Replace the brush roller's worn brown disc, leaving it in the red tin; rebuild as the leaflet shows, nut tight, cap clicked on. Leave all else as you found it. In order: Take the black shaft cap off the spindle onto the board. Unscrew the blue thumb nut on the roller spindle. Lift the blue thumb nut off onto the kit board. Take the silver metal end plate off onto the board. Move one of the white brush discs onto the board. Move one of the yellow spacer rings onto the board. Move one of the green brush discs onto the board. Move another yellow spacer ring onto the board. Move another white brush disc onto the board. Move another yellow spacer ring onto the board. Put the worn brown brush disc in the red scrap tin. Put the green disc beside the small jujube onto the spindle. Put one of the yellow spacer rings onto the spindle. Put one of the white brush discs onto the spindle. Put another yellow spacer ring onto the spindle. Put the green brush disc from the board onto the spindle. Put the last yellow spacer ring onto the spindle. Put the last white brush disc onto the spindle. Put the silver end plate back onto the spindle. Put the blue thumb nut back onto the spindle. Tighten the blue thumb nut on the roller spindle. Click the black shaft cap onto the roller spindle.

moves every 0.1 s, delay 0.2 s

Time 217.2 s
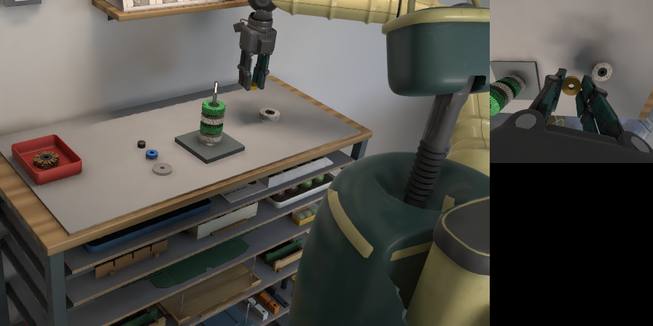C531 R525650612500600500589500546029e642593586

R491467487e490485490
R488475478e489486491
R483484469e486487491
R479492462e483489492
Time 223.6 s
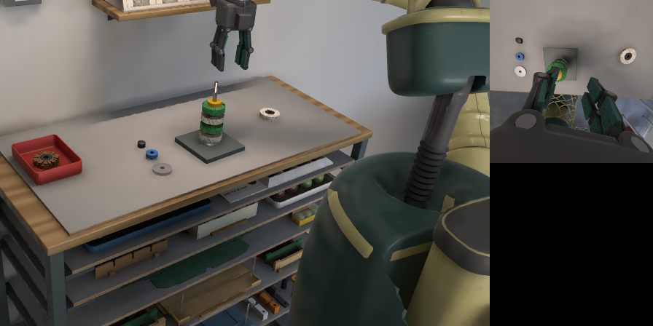C531 R510632585500600500589500546052e628581578

R528499539e523510507
R529499539e522509506
R529499540e521509506
R528499539e519509506
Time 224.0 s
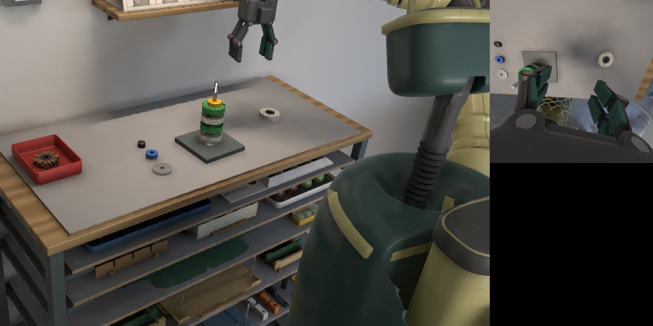C531 R523632602500600500589501546076e640585581

R526503537e518510505
R524508533e516511505
R519515526e513512506
R514522518e512512506
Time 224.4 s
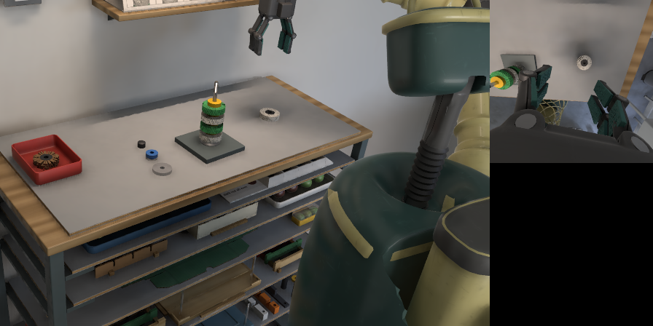C531 R535633619499600500589501546076e649590584

R509531510e510513507
R506538505e508514507
R502542503e505515508
R499543501e502516508
